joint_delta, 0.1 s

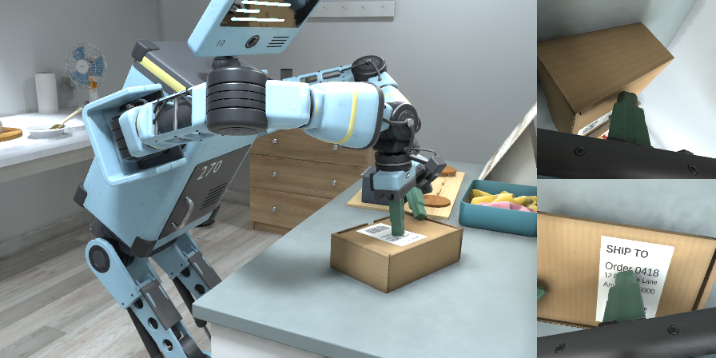R joints 141 26 -111 88 104 -74 63, 583 -127 84, 12 2 -99, -7 -100 -3, 0. L joints 139 26 -125 99 -120 2 -12, 602 -17 84, 40 -77 -49, 67 -11 73, 0. Torso joints 353. Base. Camera 780 -1100 447, -42 87 -27, 90 44 1

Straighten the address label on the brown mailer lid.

R502496495509498491511504 L498495495494501502501502 B500500500
